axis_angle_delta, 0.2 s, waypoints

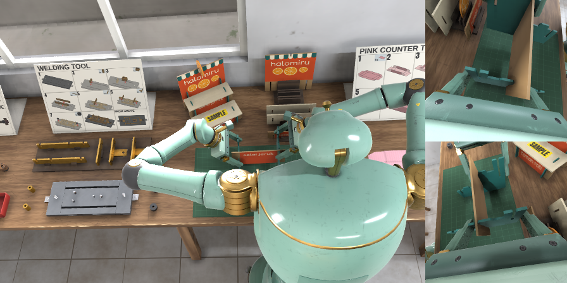R 375 101 121, 0 66 -76, 100 0 0, 93. L 373 247 79, 0 -65 -76, -100 -1 0, 93. Base. Camera -429 197 1507, 51 9 -86, 1 -100 -10

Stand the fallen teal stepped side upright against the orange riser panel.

right position: -0.1 0.0 -0.5; rotation: 0.84 0.54 0.06 0.1; gripper: 8.5
left position: 0.0 0.0 0.0; rotation: -0.04 -0.99 0.15 0.2; gripper: 8.5
base: 0.0 0.0 0.0
